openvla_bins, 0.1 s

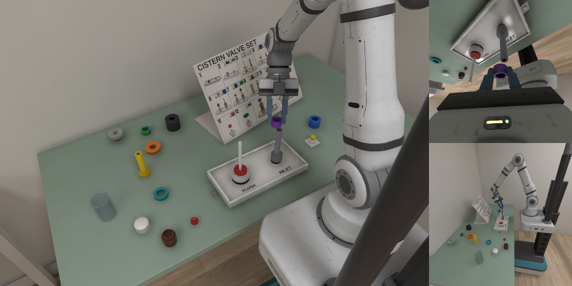R 185 -69 950, 1 97 26, 100 2 -10, 30. Base. Camera 1627, -7 -71 -70

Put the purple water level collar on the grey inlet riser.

129 130 130 128 127 127 0 128 128 128
